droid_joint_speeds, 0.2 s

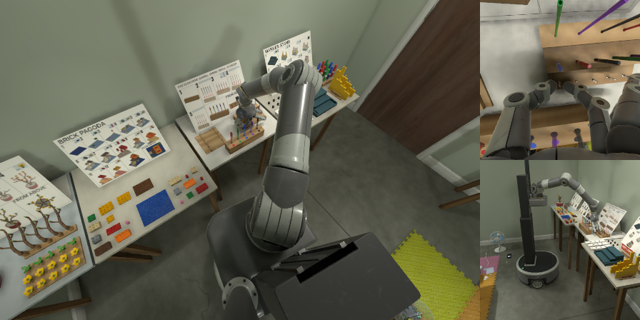R joints 42 69 34 80 -67 45 91, 695 -230 818, 14 -7 -99, 3 -100 7, 11, tips 0 -18 176, 30 123 159, 0 16 178, -30 122 159. Torso joints 854. Base. Head -25 60. Camera 1 128 1707, 45 -21 -87, -42 -91 0

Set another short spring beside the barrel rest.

[-0.01, 0.03, 0.00, -0.04, 0.00, 0.01, -0.02, 0.93, 0.000, 0.000, 0.000, 0.000, 0.000, 0.000, 0.000, 0.000, 0.000, 0.000, 0.000, 0.000, 0.000, 0.000, 0.000, 0.00, 0.00, 0.00]
